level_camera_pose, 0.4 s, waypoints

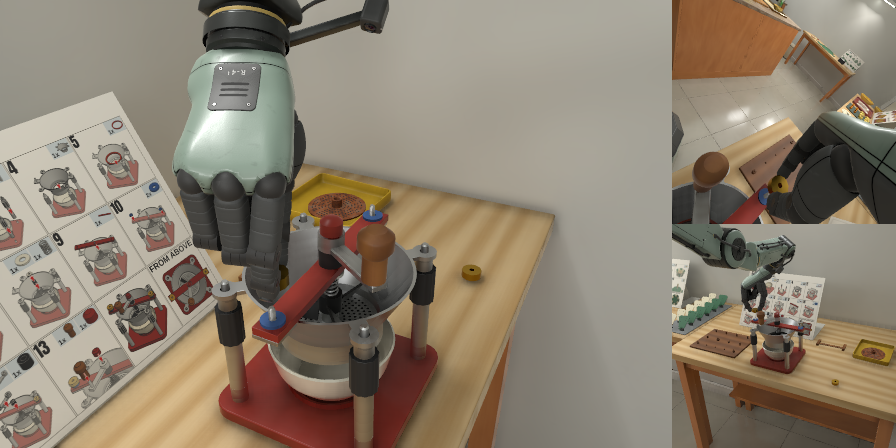R -57 261 387, 0 100 0, -10 0 -100, 10, tips 20 35 149, 21 74 150, 8 54 76, -13 52 67. Base. Camera 482, -1 50 87, 100 2 0
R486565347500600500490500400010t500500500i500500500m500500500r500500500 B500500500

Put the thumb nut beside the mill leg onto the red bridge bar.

R486569347500600500491500400000t501510498i502491497m500499500
